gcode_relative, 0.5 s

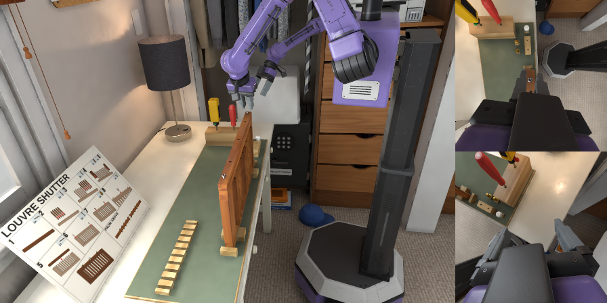R 532 -210 201, 32 50 -81, 76 -64 -10, 94. L 429 190 298, 1 -43 -90, -100 0 -2, 21. Base. Camera 5 1208 746, 40 -77 -50, -91 -41 -9

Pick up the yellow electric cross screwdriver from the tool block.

T2 G91 G1 X5.5 Y-2.1 Z4.9 A-1.6 B-4.1 C8.6 S20.7
